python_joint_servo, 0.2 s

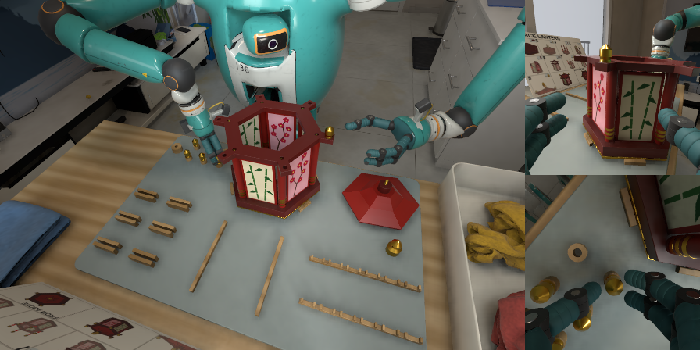R joints 86 52 -87 124 75 -65 47, 340 -70 832, 0 17 -98, 71 70 12, 22, tips 0 -20 145, 12 20 146, -12 19 147. L joints 86 97 -147 115 -131 -73 -89, 301 296 935, 50 -86 0, -86 -50 0, 89, tips 0 54 145, 12 -53 146, -12 -53 147. Torso joints 468. Base. Camera 796 265 1340, -62 -27 -74, -33 94 -7
right.servo_j([1.494, 0.913, -1.521, 2.167, 1.304, -1.139, 0.821])
right.gripper.move(0.022)
right.move_thumb(0.000, -0.020, 0.145)
right.move_index(0.012, 0.020, 0.146)
right.move_middle(-0.012, 0.019, 0.147)
left.servo_j([1.497, 1.689, -2.559, 2.009, -2.292, -1.269, -1.559])
left.gripper.move(0.089)
left.move_thumb(0.000, 0.054, 0.145)
left.move_index(0.012, -0.053, 0.146)
left.move_middle(-0.012, -0.053, 0.147)
torso.move(0.468)
base.move(0.000, 0.000, 0.000)

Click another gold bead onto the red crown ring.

right.servo_j([1.481, 0.907, -1.528, 2.159, 1.285, -1.131, 0.821])
right.move_index(0.012, 0.020, 0.147)
right.move_middle(-0.012, 0.020, 0.146)
left.gripper.move(0.090)
